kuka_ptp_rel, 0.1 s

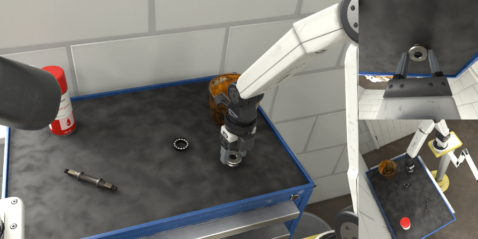R joints -11 19 129 0 33 0, 440 66 29, 0 0 -100, 20 -98 0, 42. Camera -85 383 679, 70 -24 -67, -29 -96 3

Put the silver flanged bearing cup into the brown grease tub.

PTP_REL {A1 0.61, A2 -1.87, A3 -1.79, A4 0.00, A5 3.71, A6 -1.40}
GRIP(32.1)
